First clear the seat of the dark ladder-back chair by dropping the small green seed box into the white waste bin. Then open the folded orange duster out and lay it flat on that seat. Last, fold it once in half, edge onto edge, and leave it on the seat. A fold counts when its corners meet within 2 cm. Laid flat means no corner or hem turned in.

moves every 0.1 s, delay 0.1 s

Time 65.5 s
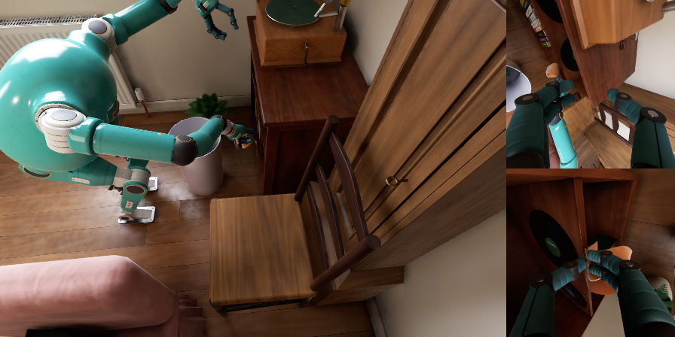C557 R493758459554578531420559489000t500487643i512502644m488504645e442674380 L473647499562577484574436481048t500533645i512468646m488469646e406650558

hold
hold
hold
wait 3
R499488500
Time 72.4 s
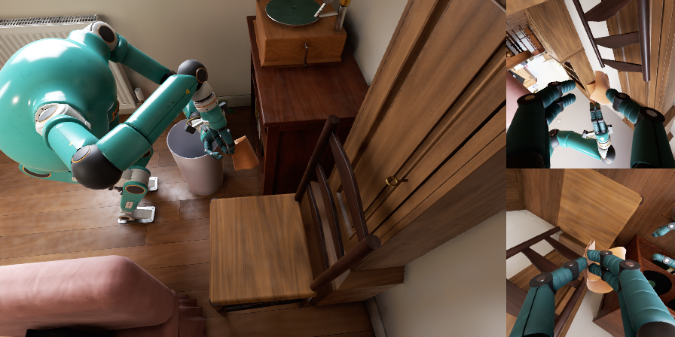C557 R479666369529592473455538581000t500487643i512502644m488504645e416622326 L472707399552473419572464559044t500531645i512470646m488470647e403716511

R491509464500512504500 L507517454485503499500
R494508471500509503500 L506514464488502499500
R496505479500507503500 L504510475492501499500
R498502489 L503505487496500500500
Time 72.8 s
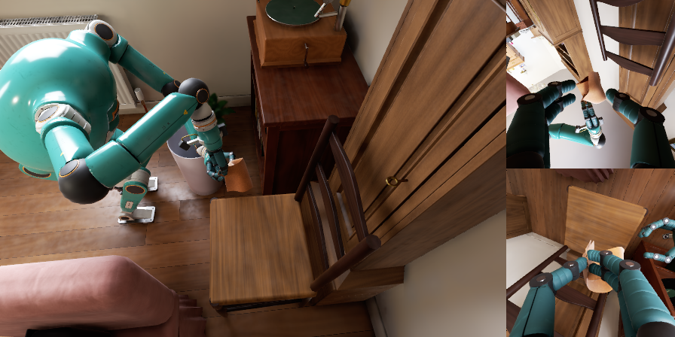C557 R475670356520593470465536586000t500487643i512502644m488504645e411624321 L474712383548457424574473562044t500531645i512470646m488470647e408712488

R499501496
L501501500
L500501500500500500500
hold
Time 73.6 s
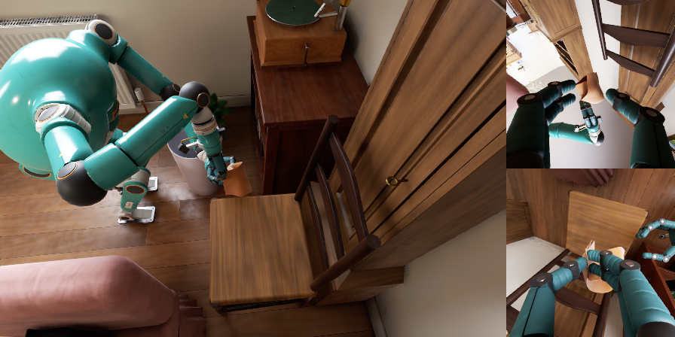C557 R475670355520593469465536587000t500487643i512502644m488504645e411624321 L474713382549456424574474562044t500531645i512470646m488470647e408711485

L506488485499493504500t500499500
L507484477498490505500t500496499i500503499m500503499
L508483476498489505500t500498500i500502500m500502500
L508484478499491505500t500497500i500503500m500503500
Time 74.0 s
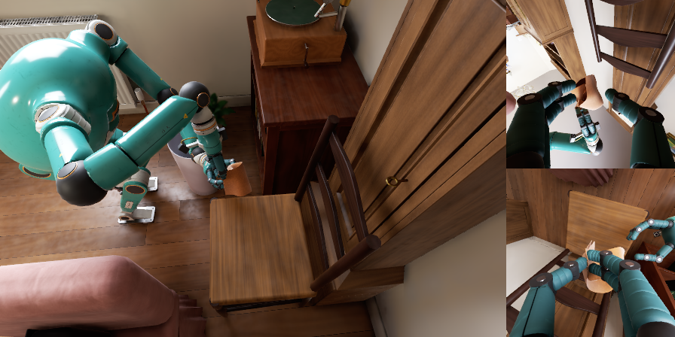C557 R475670355520593469465536587000t500487643i512502644m488504645e411624321 L477707374560458432567480572040t500529645i512472646m488472646e404712476

L509487482499493504500m500501500
L510489485t500497500m500502500
L510490487t500499500
L510491489t500497500i500502500m500503500
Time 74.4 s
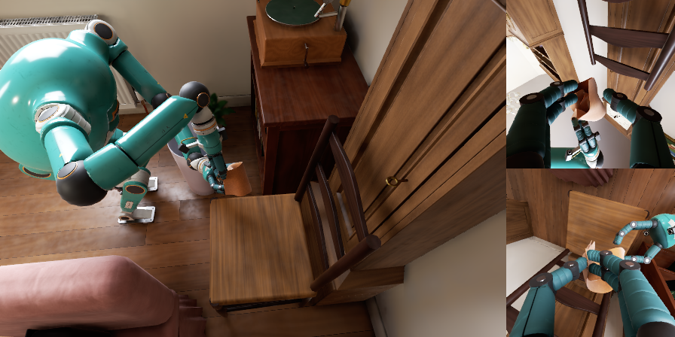C557 R475670355520593469465536587000t500487643i512502644m488504645e411624321 L481701367565459436563483576036t500527645i512473646m488474647e404708466

L509492491t500501500i500501500m500501500
L506495494
Lm500499500
hold
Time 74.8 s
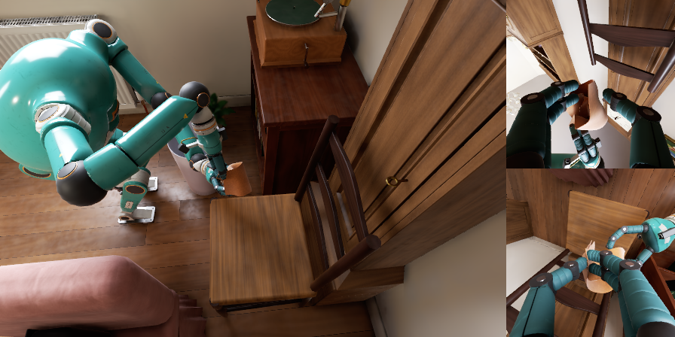C557 R475670355520593469465536587000t500487643i512502644m488504645e411624321 L484699364565459436563483576036t500527645i512474646m488475646e405703462

hold
Lt500496500i500504500m500505500
Lm500505500
Lt500496500i500504500
Lt500496500i500504500m500505500
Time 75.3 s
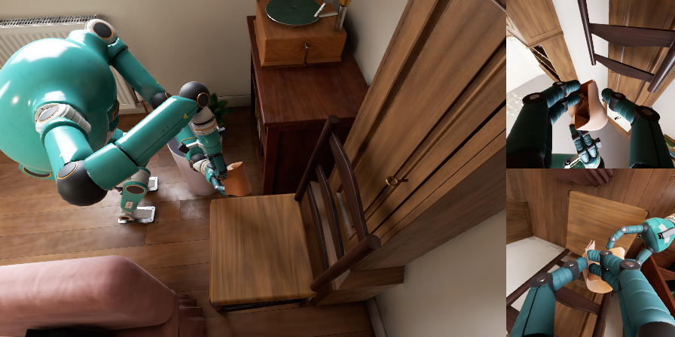C557 R475670355520593469465536587000t500487643i512502644m488504645e411624321 L484699364566459436563483576029t500524645i512478646m488478646e405703462

Lt500496500i500504500m500505500
Lt500496500i500504500m500505500
Lt500496500i500504500m500505500
Lt500496500i500504500m500505500
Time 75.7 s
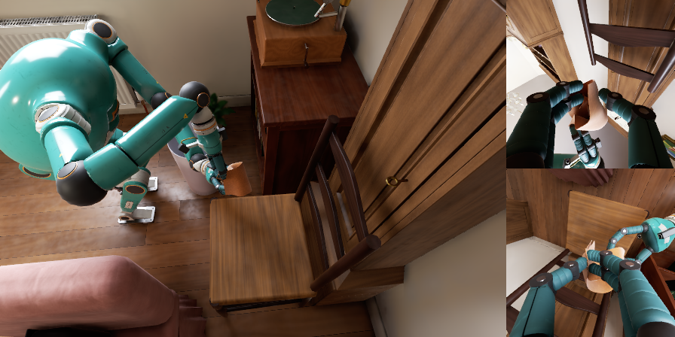C557 R475670355520593469465536587000t500487643i512502644m488504645e411624321 L484699364566459436563483576020t500519645i512482646m488484647e405703462

Lt500496500i500504500m500505500
Lt500496500i500504500m500505500
Lt500496500i500504500m500505500
Lt500496500i500504500m500505500
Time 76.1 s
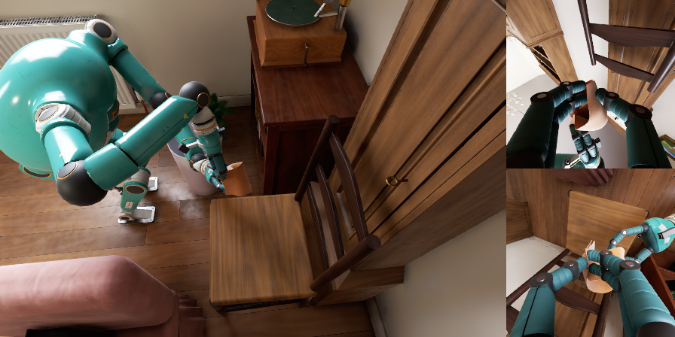C557 R475670355520593469465536587000t500487643i512502644m488504645e411624321 L484699364566459436563483576010t500515645i512486646m488489647e405703462

Lt500496500i500504500m500505500
Lt500496500i500504500m500505500
Lt500496500i500504500m500505500
Lt500496500i500504500m500505500
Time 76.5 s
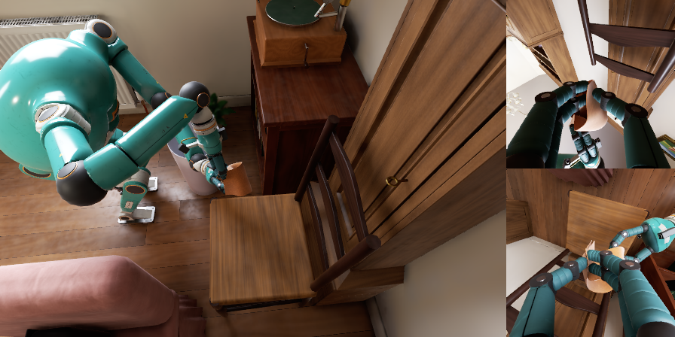C557 R475670355520593469465536587000t500487643i512502644m488504645e411624321 L484699364566459436563483576000t500510645i512491646m488494647e405703462

Lt500496500i500504500m500505500
Lt500495500i500505500
Lt500494500i500505500m500505499
Lt500498499i500506499
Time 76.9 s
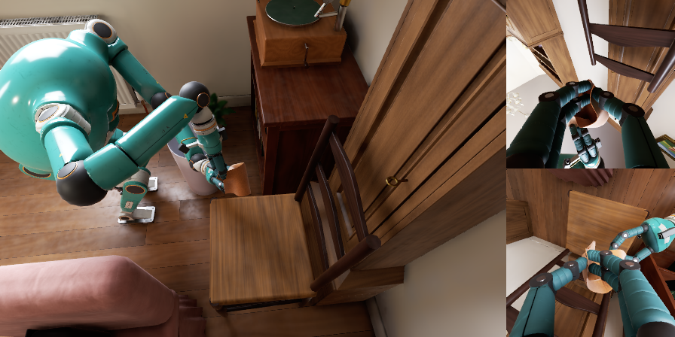C557 R475670355520593469465536587000t500487643i512502644m488504645e411624321 L484699364566459436563483576000t500509647i512493648m488495648e405703462

Lt500496498i500505499
Lt500486493i500510495m500512494
Lt500477488i500516492m500519490
Lt500471484i500520489m500523487
hold
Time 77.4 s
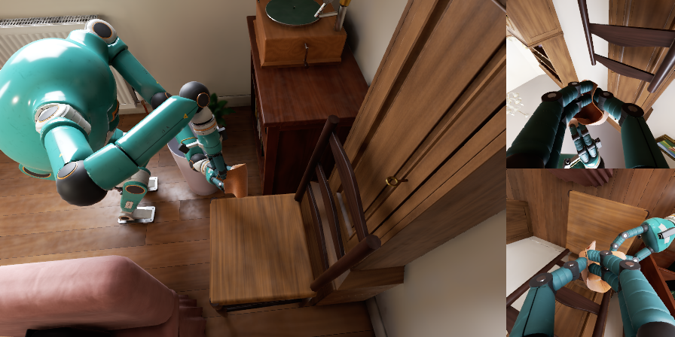C557 R475670355520593469465536587000t500487643i512502644m488504645e411624321 L484699364566459436563483576000t500509646i512496647m488496648e405703462

Lt500473484
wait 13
R503499501 L500499501499500503500
R507499502500499500500 L500498501497501507500
R509498502500498500500e504496505 L500497502495502512500
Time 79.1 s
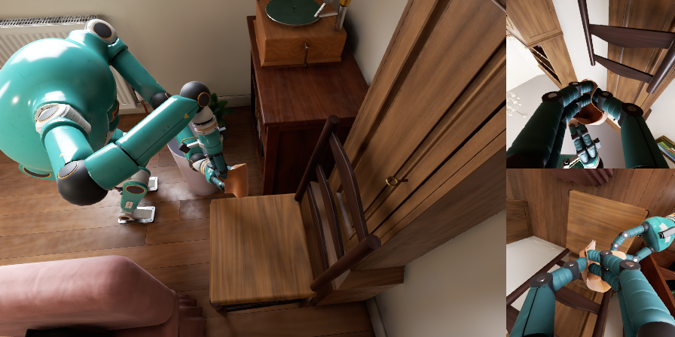C557 R476670356520593469465536586000t500487643i512502644m488504645e412624322 L484699365567461437564488576000t500508646i512496647m488496648e404705463

R509498502e503495505 L500496503494502515500
R510497503500498500500 L501495503494502516500
R512498504500498500500 L501495503494502517500
R514498504500497499500 L500495503494503517500
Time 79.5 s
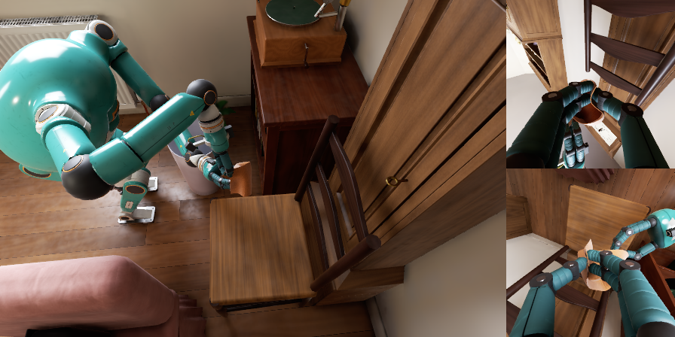C557 R481669357520593470462536585000t500487643i512502644m488504645e414623324 L484697365573473437567510574000t500508646i512496647m488496648e399711465

R515497504500497499500 L500496503494502516500e474512487
R514497504500497500500 L501498503494501514500e478507486
R511498503500498500500 L501496503495501511500
R509499503500498500500 L501495502496502509500
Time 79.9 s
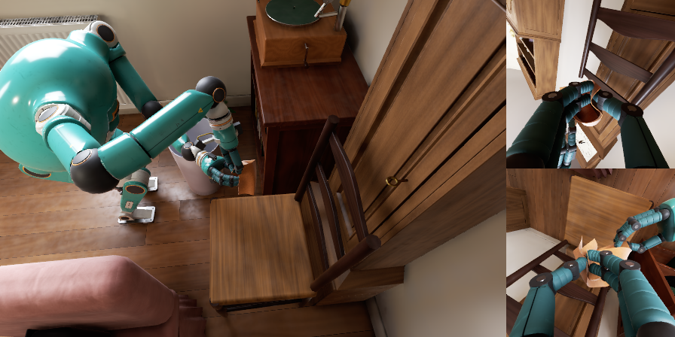C557 R487668358522593471459536584000t500487643i512502644m488504645e417622328 L484695367575482437565530570000t500508646i512496647m488496648e391715461

R511499503500497499500 L500495502495502511500
R515499505500497499500 L500496502494502514500
R518499506500497500500 L500496502493503517500
R519499507500496500500 L501496502493503517500
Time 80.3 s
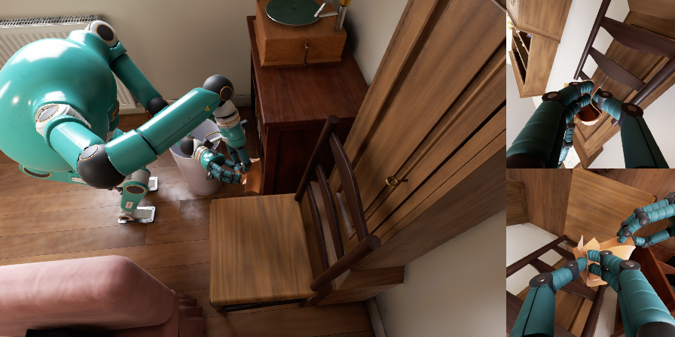C557 R493667360523593472456536582000t500487643i512502644m488504645e421622331 L484693367576492435560548564000t500508646i512496646m488496648e399713467

R518500507500496500500 L501496502493503517500
R517500508500496500500 L500495502493503517500
R517502508500496499500 L501494503493503517500
R517503509500496499500 L501494503493503518500
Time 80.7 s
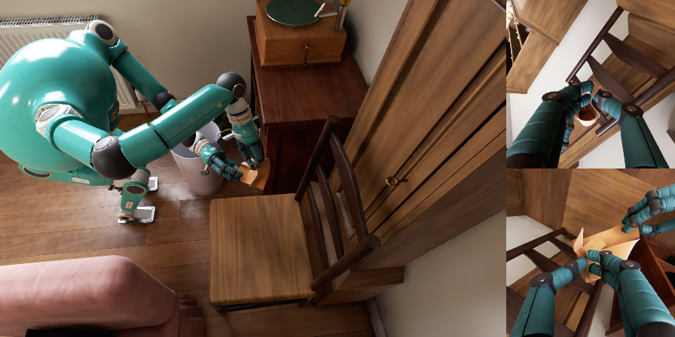C557 R501667364525593473451536579000t500488643i512502644m488504645e426623337 L484692368573504432548568556000t500508646i512496646m488496648e405709472

R517503508500495500500 L501495503493503518500
R517503509501495500500 L500495502493503517500
R516504509501496499500 L501495503493503517500
R515505509500496499500e507500513 L501495503493503517500e512489507
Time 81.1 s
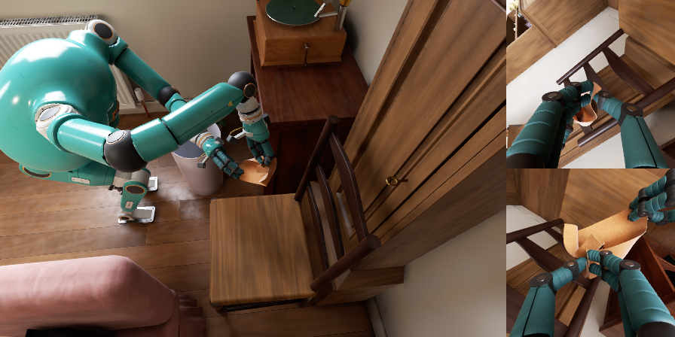C557 R508669367526593476446535576000t500488643i512502644m488504645e430624342 L484690370567516428530583547000t500508646i512496646m488496648e410705474

R514506509500496499500 L501495503493503517500e511489506
R513506509500496500500 L500495502493503517500e509490504
R511506508500496500500 L500495502493503517500
R510505507500497499500 L501496503493502517500
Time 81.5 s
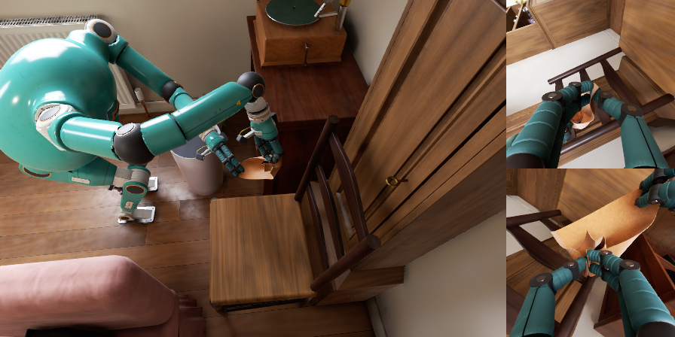C557 R513672371527593477441535573000t500487643i512501644m488504645e433625347 L484688371559525423510592537000t500508646i512496647m488496648e414701476

R509504506500498499500 L501496503493502516500
R508503505500498499500m500484492 L500496502494503516500
R506502504500498500500 L500496502495503514500
R506502503500498500500 L500497502496502510500
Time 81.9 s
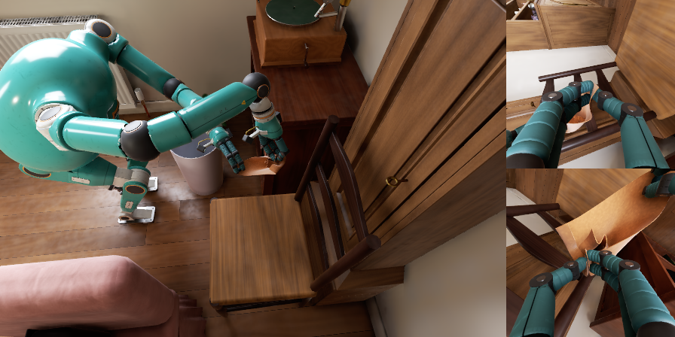C557 R517673373529593478439536571000t500488643i512501644m488505646e435626350 L485686372550530419489595529000t500508646i512496647m488496648e417698477

R505502503 L499499501497501506500
L499500500
hold
hold
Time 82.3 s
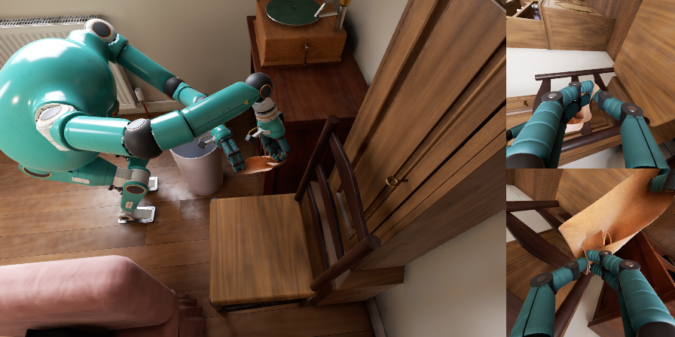C557 R518674374529593478438536570000t500488643i512501644m488505646e435626352 L485685372547531417484595527000t500508646i512496647m488496648e417697477

hold
hold
hold
hold
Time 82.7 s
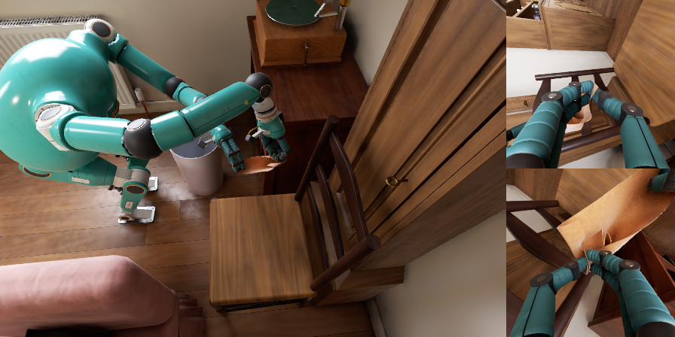C557 R518674374529593478438536570000t500488643i512501644m488505646e435626352 L485685372547531417484595527000t500508646i512496646m488496648e417697477

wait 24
Rt500512495i500495497m500490494
Rt500499500i500509501m500505499
Rt500489503i500520503m500516501
Rt500487503i500521503m500518501
Ri500518502
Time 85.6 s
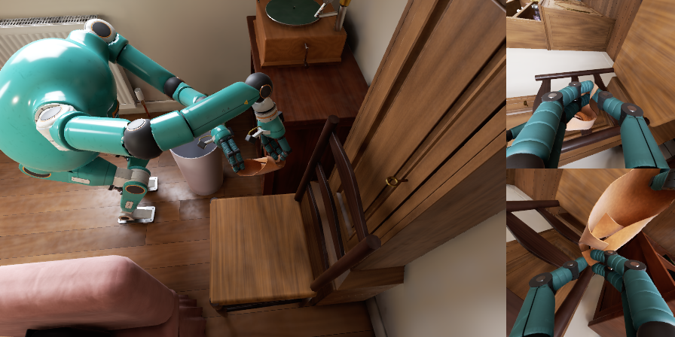C557 R518674374529593478438536570018t500481645i512516646m488516646e435626352 L484685372547531417484595527000t500508646i512496646m488496648e417698477

Ri500508500m500507500
Rt500499500i500502500
R499500500t500497500i500502500m500503500
R498496497t500492500i500507500m500508500
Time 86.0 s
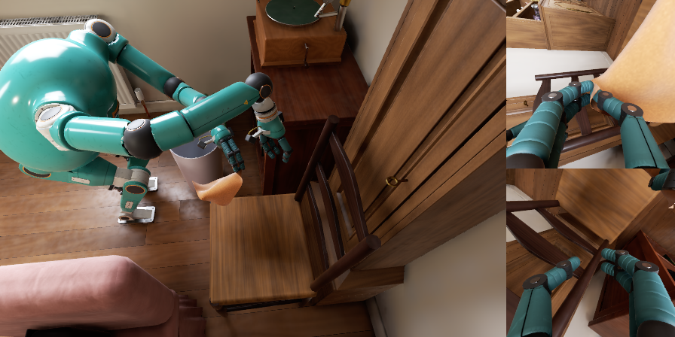C557 R518674374529593478438536570031t500476646i512524647m488523646e435626352 L484685372547531418484595527000t500508646i512496646m488496648e417698477

R496492494
R494488492i500506500
R493486491
R496490494
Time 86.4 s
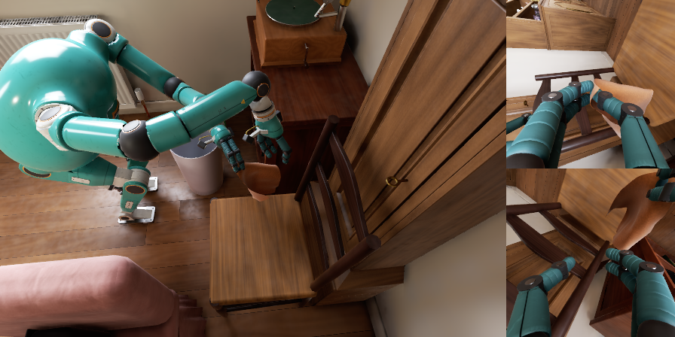C557 R515669371529593478438536570045t500468646i512530647m488531647e433625349 L484685372547531418484595527000t500508646i512496646m488496648e417698477

hold
R500500500
hold
L500500500
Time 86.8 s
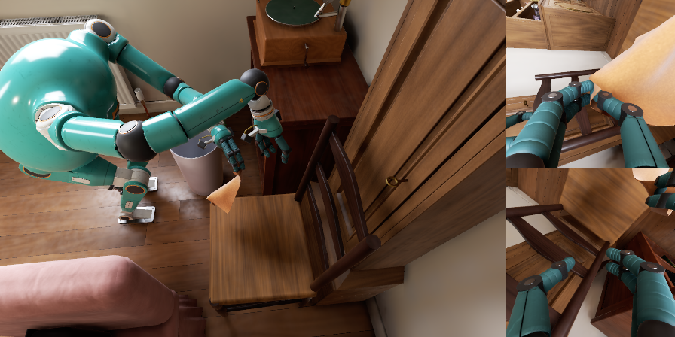C557 R515668370529593478438536570046t500468646i512531647m488531647e433624348 L484685372547531418484595527000t500508646i512496646m488496648e417698477

hold
hold
hold
hold
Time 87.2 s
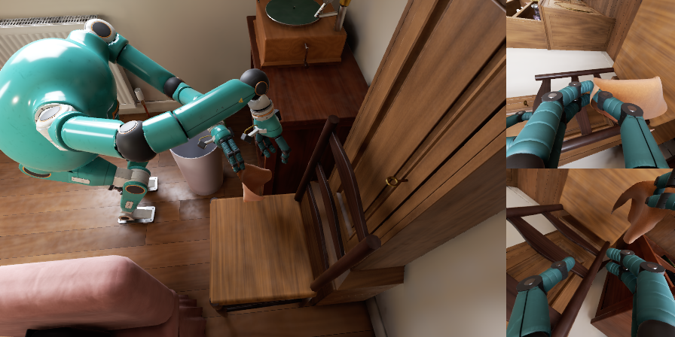C557 R515668370529593478438536570046t500468646i512531647m488531647e433624348 L484685372547531418484595527000t500508646i512496646m488496648e417698477

hold
hold
hold
hold
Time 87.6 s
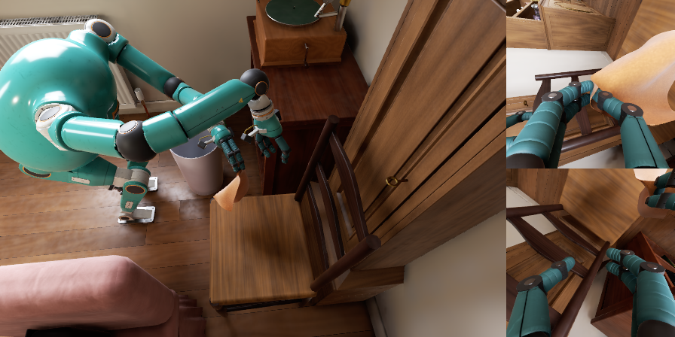C557 R515668370529593478438536570046t500468646i512531647m488531647e433624348 L484685372547531418484595527000t500508646i512496646m488496648e417698477

hold
hold
hold
hold
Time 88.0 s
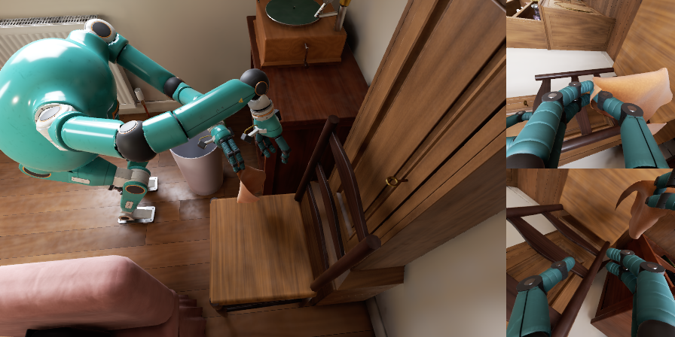C557 R515668370529593478438536570046t500468646i512531647m488531647e433624348 L484685372547531418484595527000t500508646i512496646m488496648e417698477

hold
hold
hold
hold
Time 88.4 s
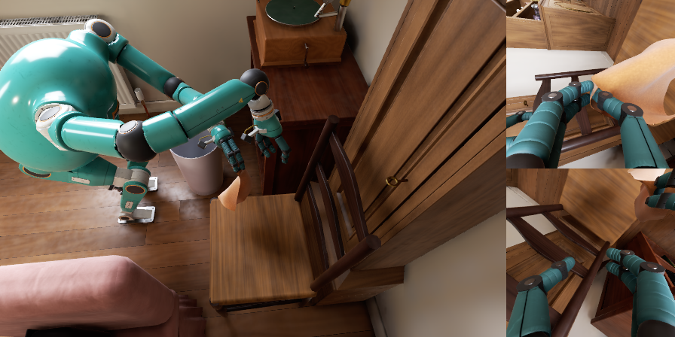C557 R515668370529593478438536570046t500468646i512531647m488531647e433624348 L484685372547531418484595527000t500508646i512496646m488496648e417698477

hold
hold
hold
hold
